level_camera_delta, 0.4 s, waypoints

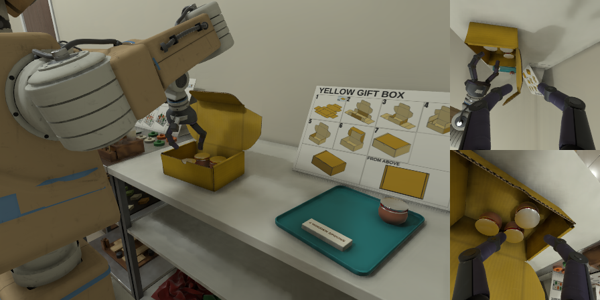R -128 278 838, 6 94 34, -99 0 17, 65, tips 0 -41 146, 0 41 146. L -195 164 1041, 74 51 -44, 47 6 88, 43, tips 0 30 146, 0 -30 147. Base. Camera 1178, -1 33 94, 100 3 0

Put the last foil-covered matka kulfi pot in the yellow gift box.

R560469462500504500506t500497500i500502500 L501500500500500500499t500500500i500500500
